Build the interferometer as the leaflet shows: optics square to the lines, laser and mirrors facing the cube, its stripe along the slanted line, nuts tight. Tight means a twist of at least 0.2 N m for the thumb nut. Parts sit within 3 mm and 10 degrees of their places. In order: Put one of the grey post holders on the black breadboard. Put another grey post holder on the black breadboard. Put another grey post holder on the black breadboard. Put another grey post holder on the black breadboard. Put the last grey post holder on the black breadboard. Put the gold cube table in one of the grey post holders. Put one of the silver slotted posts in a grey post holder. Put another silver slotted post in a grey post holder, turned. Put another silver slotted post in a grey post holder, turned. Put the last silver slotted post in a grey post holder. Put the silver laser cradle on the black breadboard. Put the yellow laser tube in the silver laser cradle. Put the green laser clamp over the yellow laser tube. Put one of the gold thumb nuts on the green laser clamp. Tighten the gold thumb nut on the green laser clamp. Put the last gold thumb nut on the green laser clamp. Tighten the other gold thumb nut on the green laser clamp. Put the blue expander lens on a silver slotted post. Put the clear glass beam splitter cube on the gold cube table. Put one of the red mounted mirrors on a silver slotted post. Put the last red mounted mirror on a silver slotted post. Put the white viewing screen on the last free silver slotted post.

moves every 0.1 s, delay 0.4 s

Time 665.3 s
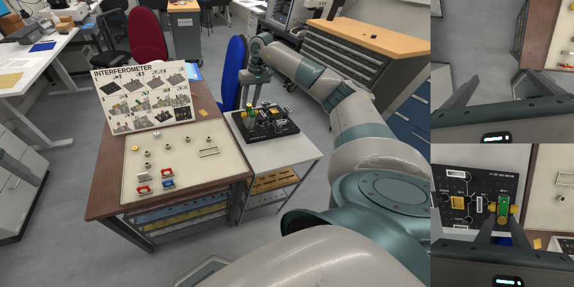C548 R540621416499600501402499478039e598572355 L364604296500600500587500550128e339557217

hold
hold
R500499499500500500466
hold
hold
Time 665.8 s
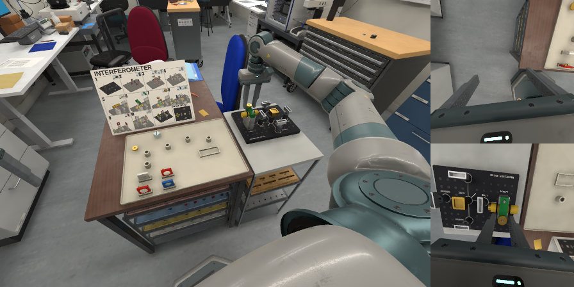C548 R540620415499600500402499478034e598572355 L364604296500600500587500550128e339557217

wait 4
R500499499500501500500
R500499499500502500500
R500499499500503500500
hold
R500499499500503500500
R500499499500503500500
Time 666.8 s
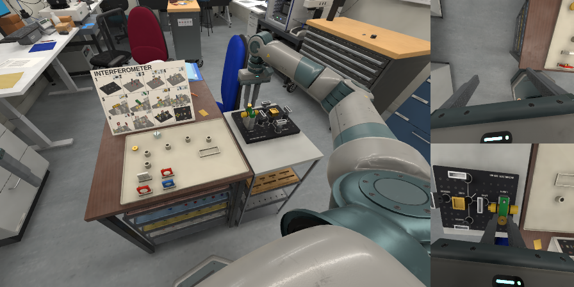C548 R540620415500600500402499478024e598572355 L364604296500600500587500550128e339557217

R500499499500500500500
hold
hold
hold
hold
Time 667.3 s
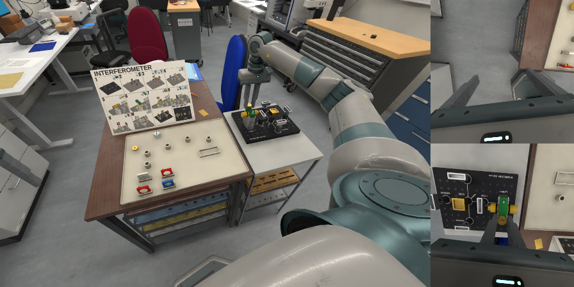C548 R540620415500600500402500480024e598572355 L364604296500600500587500550128e339557217

R500499499500499500516
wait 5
R500491499
R500482499e498489503
R499471498e499479504
R497466497500499500500e498473505
R491470495500493500500e494478506
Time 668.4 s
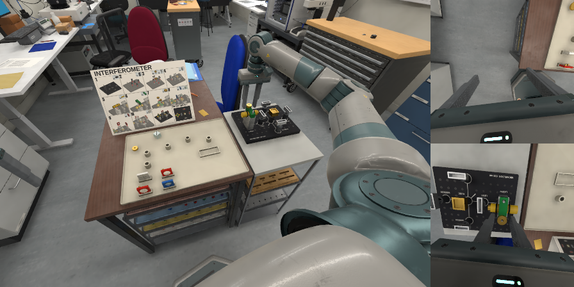C548 R540620415500600500402500480040e597572355 L364604296500600500587500550128e339557217

R484479493500487500500e492481506
R477489491500481500500e488488507
R474495491500479500500e487490507
R473498490500478500500e485497507
R472499490500478500500
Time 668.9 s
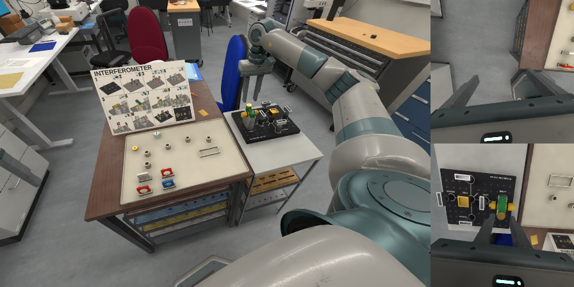C548 R539610415500600500403500477040e597564357 L364604296500600500587500550128e339557217

R472499490500478500500
R472499490500478500500
R472499490500478501500
R472498490500478501500e483495507
R472498489500478501500e483491507
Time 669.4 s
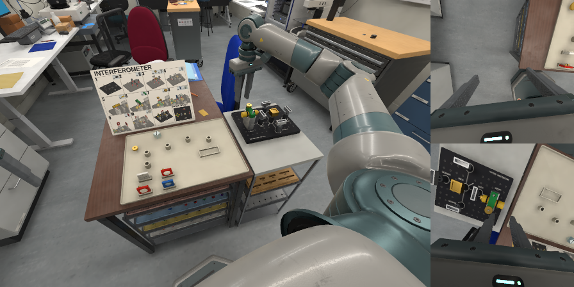C548 R528607411500600500414500449040e593560359 L364604296500600500587500550128e339557217

R472498490500478500500e481493507
R472499489500478500500e480495507
R472500490500478500500e478499507
R473499490500478500500
R472499490500478500500
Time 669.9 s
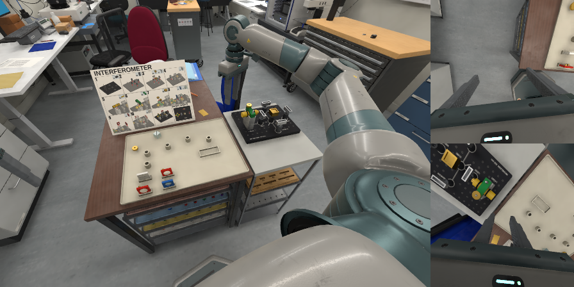C548 R516607408500600500435500424040e586559362 L364604296500600500587500550128e339557217

R473499490500479500500
R472499490500479501500
R472499490500478501500
R472499490500478501500
R472499489500478500500
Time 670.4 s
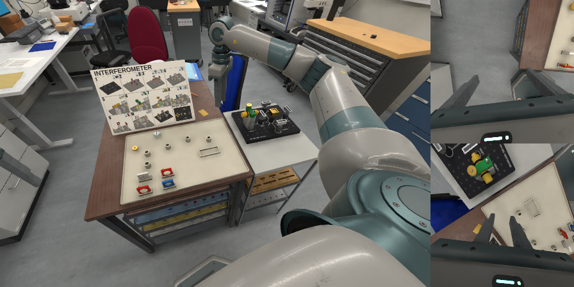C548 R503607403500600500466500406040e576558365 L364604296500600500587500550128e339557217

R472500489500478500500
R471501489500478500500
R469502488501478500500
R467503488501478500500
R465504487500478500500
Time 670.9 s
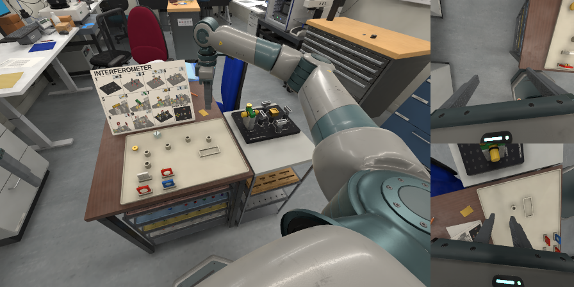C548 R492607400500600499495499400040e568558367 L364604296500600500587500550128e339557217

R465505488500478500500
R465505487500478501500
R465505487500478501500
R466506486500478501500
R466506486500479500500
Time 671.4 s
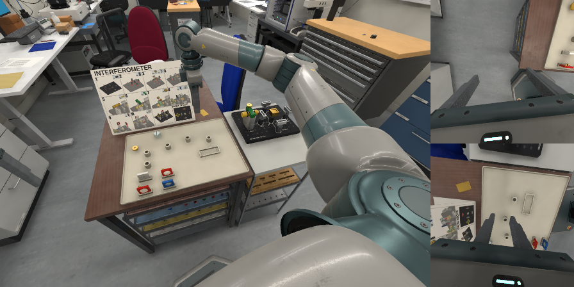C548 R478609395501600500528500404040e557558369 L364604296500600500587500550128e339557217

R465506486500479500500
R464505487500478500500
R465505487500478500500
R465505487500478501500
R466505487501478501500
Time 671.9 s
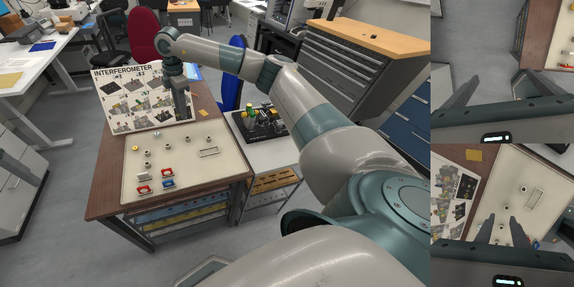C548 R462611390500600500557500418040e544559369 L364604296500600500587500550128e339557217

R465505487501478501500
R465505487501478500500
R465505487500478500500
R466505487500478500500
R466505487500478501500
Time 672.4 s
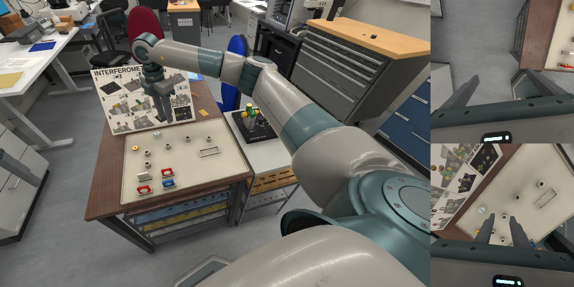C548 R447614384500600499581499441040e530559367 L364604296500600500587500550128e340557217

R466506487500478501500
R465508487500478501500
R463512487500478500500
R461519487501478500500
R461526487501479500500
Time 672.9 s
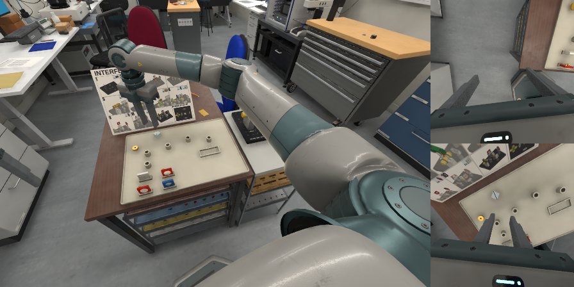C548 R432617379501600500596499471040e515559363 L364604296500600500587500550128e340557217

R467534490501483501500
R476538492500488501500
R487539496500493501500
R495536498
R500529499
